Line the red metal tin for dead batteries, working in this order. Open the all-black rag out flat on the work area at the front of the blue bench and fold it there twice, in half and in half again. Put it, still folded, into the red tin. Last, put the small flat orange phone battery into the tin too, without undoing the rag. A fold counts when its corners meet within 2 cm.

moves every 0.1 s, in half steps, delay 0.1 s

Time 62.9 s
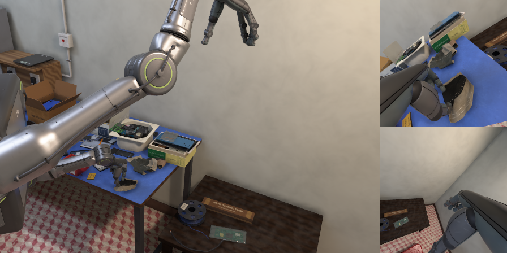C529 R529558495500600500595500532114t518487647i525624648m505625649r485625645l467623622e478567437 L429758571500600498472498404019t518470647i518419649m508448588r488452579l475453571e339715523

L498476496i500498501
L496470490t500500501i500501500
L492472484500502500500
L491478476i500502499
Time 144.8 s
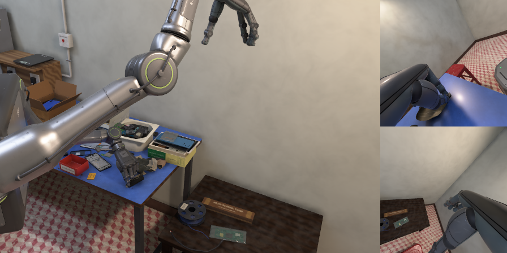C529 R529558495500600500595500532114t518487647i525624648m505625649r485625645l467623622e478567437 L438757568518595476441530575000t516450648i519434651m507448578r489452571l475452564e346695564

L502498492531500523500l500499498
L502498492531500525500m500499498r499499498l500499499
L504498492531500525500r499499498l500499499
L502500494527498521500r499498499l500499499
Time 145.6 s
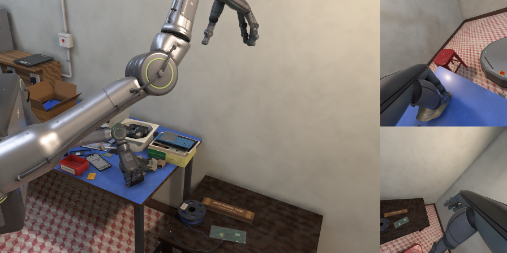C529 R529558495500600500595500532114t518487647i525624648m505625649r485625645l467623622e478567437 L439757568498600503438496578000t516450648i519434651m507447575r488449567l474450560e349698560

hold
L498502500
L498506500
L498512500
L498516500
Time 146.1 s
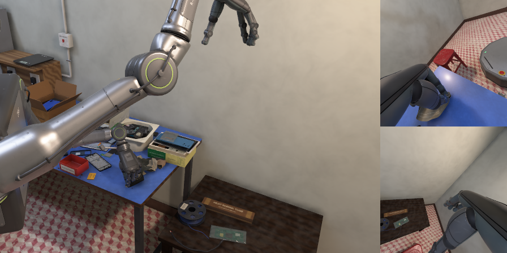C529 R529558495500600500595500532114t518487647i525624648m505625649r485625645l467623622e478567437 L439757568498600503438496578000t516450648i519434651m507447575r488449567l474450560e349698560

L498518500
L498520502
L498522502
hold
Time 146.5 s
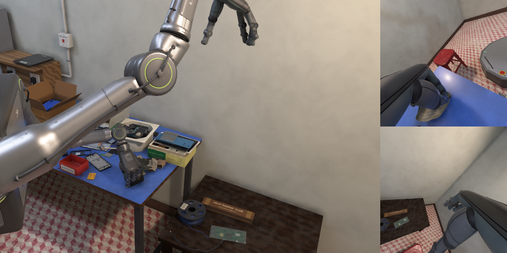C529 R529557494500600500595500532114t518487647i525624648m505625649r485625645l467623622e478567437 L439757568498600503438497578000t516451648i519435651m508447575r488449567l474450560e350698560

L496522502
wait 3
L496524502
hold
L496522502
hold
hold
L498506500
L496510500
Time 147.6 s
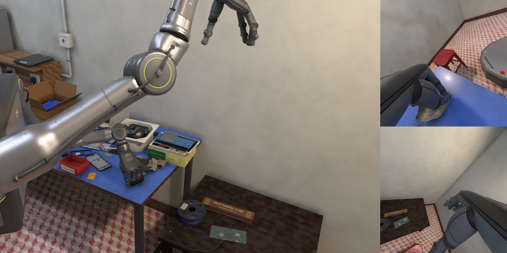C529 R529558494500600500595500532114t518487647i525624648m505625649r485625645l467623622e478567437 L439757568498600503438497579000t516451648i519435650m508447575r488449567l474450560e350698560

L498508500
L496504500t505469486i506534484
L496500500t504479491i504524490m500501503r500501502l501501502
L498496500t503499497i501504496m500501507r500501505l501502506
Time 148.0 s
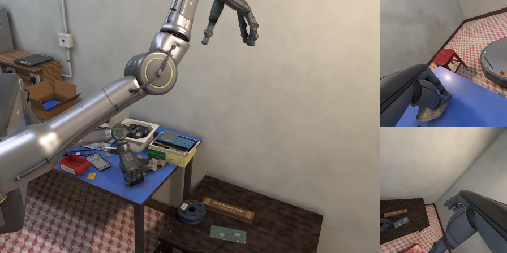C529 R529558495500600500595500532114t518487647i525624648m505625649r485625645l467623622e478567437 L439757568498600503438496578000t516451648i520435651m508447575r488449567l474450560e350698560

L498490500t502513500i498490499m500503510r500504508l501502509
L498484498t501515500i496487499m500501509r500502509l501502507
L498476498t501516501i497486500m500500507l500501505
L498474498t500506500i499495500m500500503r500500503
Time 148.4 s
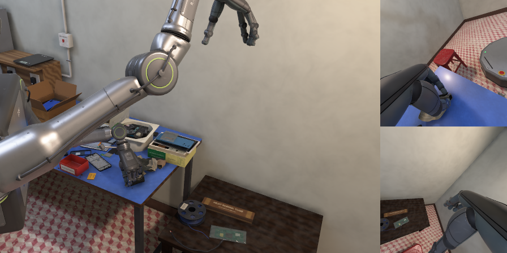C529 R530558495500600500595500532114t518487647i525624648m505625649r485625645l467623622e478567437 L439756568497600503438496578008t518463648i518425649m508449586r488452576l475453569e349698560

L498474498t500501500m500499502r500500502
L500476496t500498500
Li500501500
R498500496 L500490498
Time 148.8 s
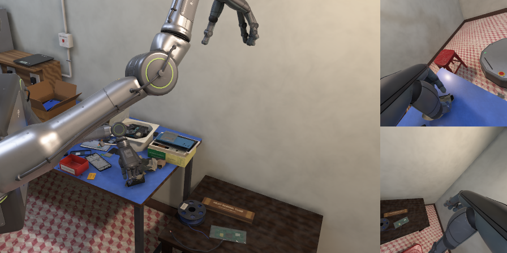C529 R529558495500600500595500532114t518487647i525624648m505625649r485625645l467623622e478567437 L439752568497600503438496578013t518466648i518423649m508448589r488452579l474454571e348697562

hold
hold
L498498498
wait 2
L506498506498514498500
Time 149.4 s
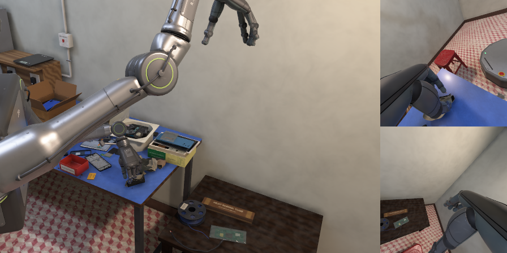C529 R530558495500600500595500532114t518487647i525624648m505625649r485625645l467623622e478567437 L439751568497600503438496578012t518465648i518423649m508448589r488452579l474454571e348696562

L512498516496528498500
L517496522496538496500
L515496522496538498500
L510496514496528498500
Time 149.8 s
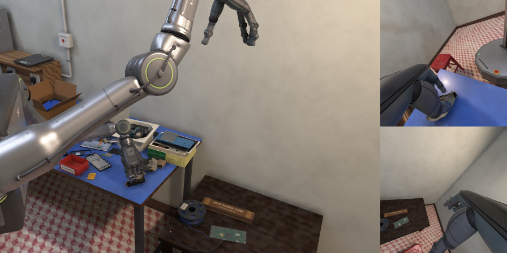C529 R530558495500600500595500532114t518487647i525624648m505625649r485625645l467623622e478567437 L441751571499600501451498587012t518465648i518423649m508448589r488452579l474454571e354695564

L504496506
hold
hold
hold
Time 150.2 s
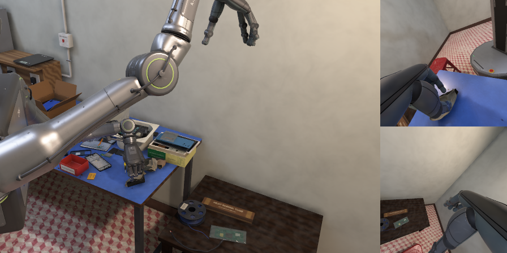C529 R530558495500600500595500532114t518487647i525624648m505625649r485625645l467623622e478567437 L442751572500600500460500591012t518465648i518423649m508448589r488452579l474454571e359694566

hold
hold
L498508494488502496500t500502500i500498500
L496516492476504489500
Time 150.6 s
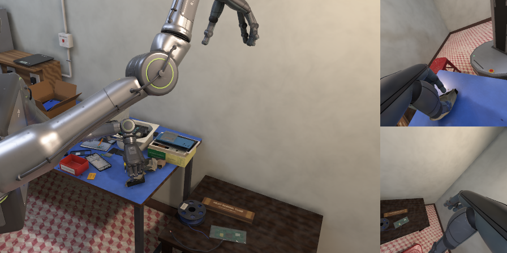C529 R530558495500600500595500532114t518487647i525624648m505625649r485625645l467623622e478567437 L442751572500600500460500591012t518465648i518423649m508448589r488452579l474454571e359694565

L494520492470504487500
L496518494474504487500
L498516496480502491500
L498516496486500494500
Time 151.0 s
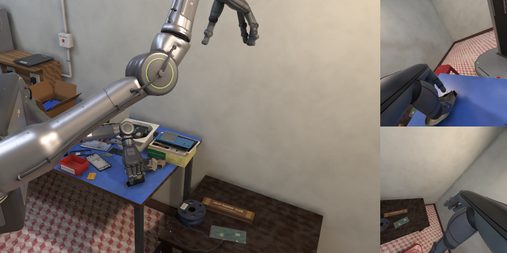C529 R529558495500600500595500532114t518487647i525624648m505625649r485625645l467623622e478567437 L442755571507598484463518591015t518467648i518422649m508448589r488452579l474454571e360693566

L498510498492500496500
L498504498496500498500
hold
hold
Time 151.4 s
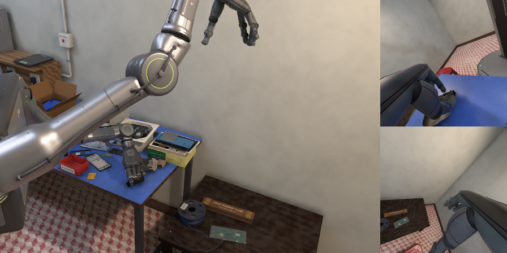C529 R529558495500600500595500532114t518487647i525624648m505625649r485625645l467623622e478567437 L442756571509597478463523590014t518467648i518422649m508448589r488452579l474454571e362693566

hold
L498502498502500502500t500497500i500503500
L498502498504500502500t500495500i500505500
L496504498506502502500
L496502498508500502500t499497500i500505500
L498502496506500504500t500497500i501505500
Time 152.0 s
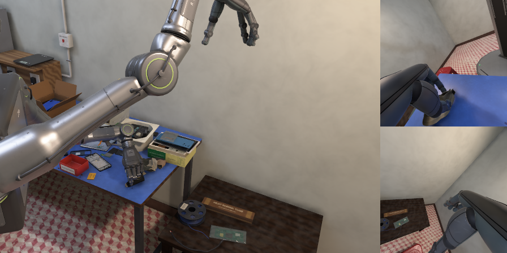C529 R530558495500600500595500532114t518487647i525624648m505625649r485625645l467623622e478567437 L442757571508598480463521590008t518462648i518425649m508448589r488452579l474454571e362693566

L498502496506500502500i501505500
L500502496504500502500t500497501i500505500
Lt500497501i500505500
L498502496498500500500t500497500i500506500
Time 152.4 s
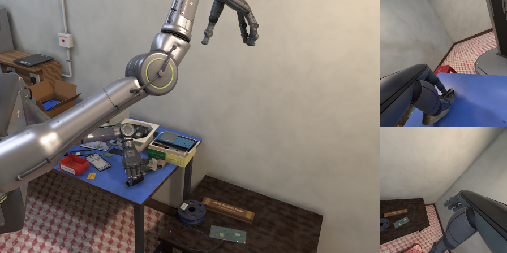C529 R529558495500600500595500532114t518487647i525624648m505625649r485625645l467623622e478567437 L441757571506598484463518591002t518459648i519431650m508448589r488452579l474454571e361694565

L498502496496500498500t500495500i501506500
L498502496494500498500t500495500i501506500
Li501507498
Lt500494500i501507498
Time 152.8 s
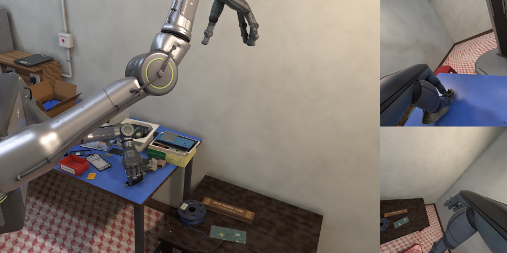C529 R529558495500600500595500532114t518487647i525624648m505625649r485625645l467623622e478567437 L441757571507598482463519591000t518455648i519436650m508448589r488452579l474454571e362694565

Lt500492498i501508498m500500499
Lt502480493i504519493m500500496r500500497l501500498
Lt503469487i506530486r500500496l501500497
Lt504467485i505534483m500500496
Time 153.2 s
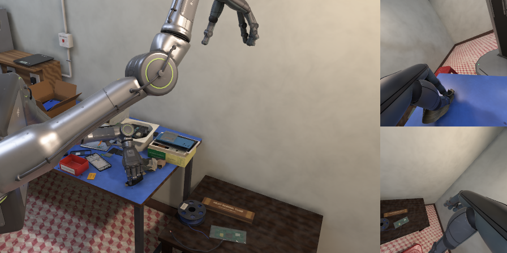C529 R529558495500600500595500532114t518487647i525624648m505625649r485625645l467623622e478567437 L441757571507598481463520591000t518454649i521437650m508448588r488452578l475454570e362694565

L498502496t503468486m500500496r500500496l501499497
Lm500500496l501499497
Lm500500496r500500497
Lm500500496r500499497l500500497
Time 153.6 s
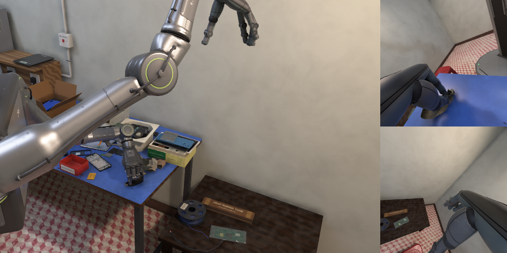C529 R529558495500600500595500532114t518487647i525624648m505625649r485625645l467623622e478567437 L441757571507598481463520591000t515453648i520437650m508448582r489452573l475453566e362694565

Lm500500496r500499497
Lm500500497r500499497l500500497
Lm500499497r499499497l500499498
Ll500499498
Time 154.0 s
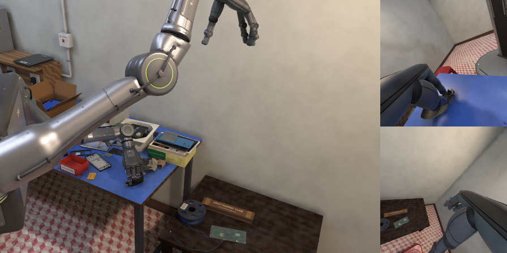C529 R529558495500600500595500532114t518487647i525624648m505625649r485625645l467623622e478567437 L441757571507598481463520591000t515453648i520437650m508448577r489451570l475453563e362694565

Lm500499498r499499498l500499499
Lr500498498l500499499
Ll500499499
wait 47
L500496498
L500492498
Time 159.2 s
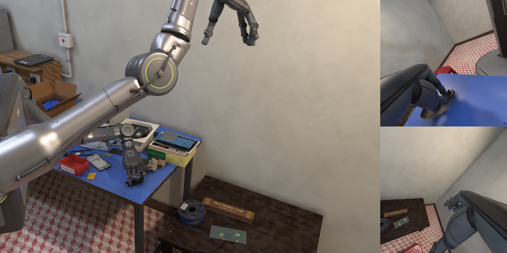C529 R529558495500600500595500532114t518487647i525624648m505625649r485625645l467623622e478567437 L441757571507598481463520591000t514453648i520437650m508446575r488449566l474451560e362694565

L498486498
L498480498
L496476496
L496472496
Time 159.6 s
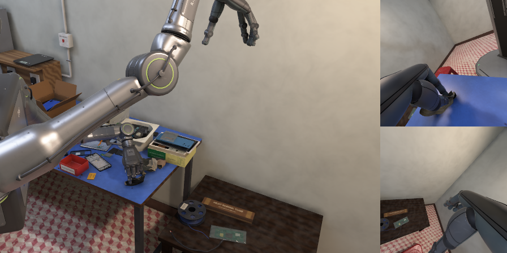C529 R530558495500600500595500532114t518487647i525624648m505625649r485625645l467623622e478567437 L441755571507598481463520591000t514453648i520437650m508446575r488449566l474451560e361693566

L494468496
L494466498
L494464498
L494466496
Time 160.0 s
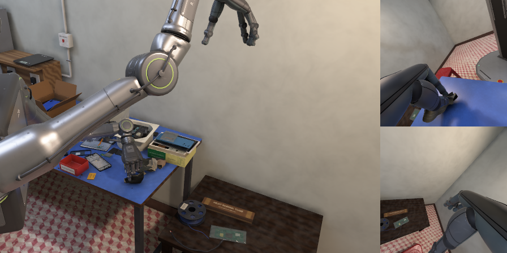C529 R530558495500600500595500532114t518487647i525624648m505625649r485625645l467623622e478567437 L441750570507598481463520591000t514453648i520437650m508446575r488449566l474451560e359692567

L494476496
L496486496
hold
hold
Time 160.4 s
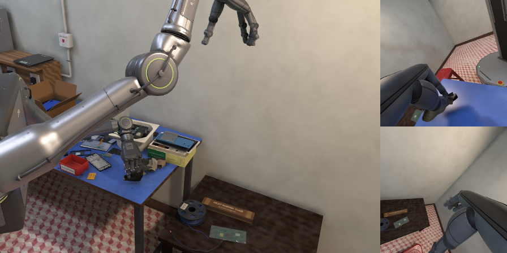C529 R529558495500600500595500532114t518487647i525624648m505625649r485625645l467623622e478567437 L440747570507598481463520591000t514453648i520437650m508446575r488449566l474451560e357691569

hold
hold
hold
L500496500
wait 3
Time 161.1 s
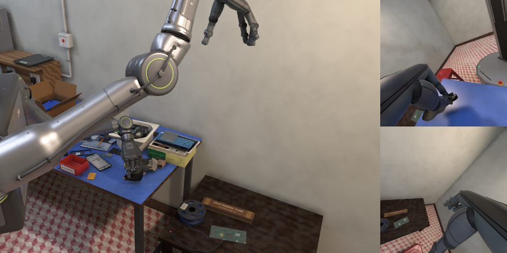C529 R530558495500600500595500532114t518487647i525624648m505625649r485625645l467623622e478567437 L440746571507598481463520591000t514453648i520437650m508446575r488449566l474451560e357691569

hold
hold
hold
hold
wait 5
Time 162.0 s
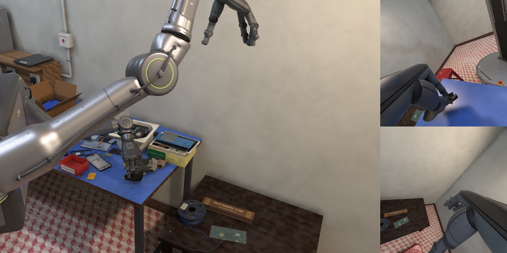C529 R530558495500600500595500532114t518487647i525624648m505625649r485625645l467623622e478567437 L440746571507598481463520591000t514453648i520437650m508446575r488449566l474451560e357691569

hold
hold
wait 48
L478478501500506500500
L458458507500512500500
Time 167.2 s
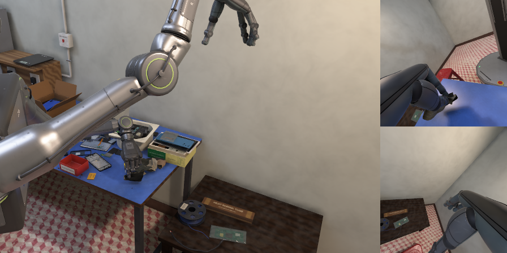C529 R530558495500600500595500532114t518487647i525624648m505625649r485625645l467623622e478567437 L440746571507598481463520591000t513453648i520438650m508446575r488449566l474451560e357691569

L440446514502516500500
L434446516502518500500
L423454520500520500500
L413464524500522500500
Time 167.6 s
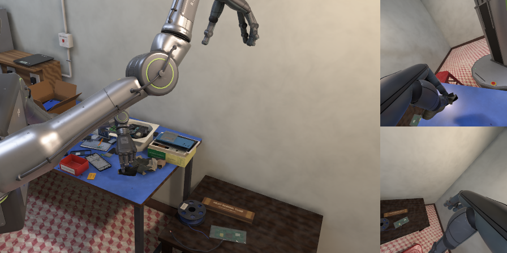C529 R529558495500600500595500532114t518487647i525624648m505625649r485625645l467623622e478567437 L432739573506598482471519594000t513453648i520438650m508446575r488449566l474451560e350686573

L401478531500522500500
L391486535500522500500
L383492539500522500500
L379494539500522502500
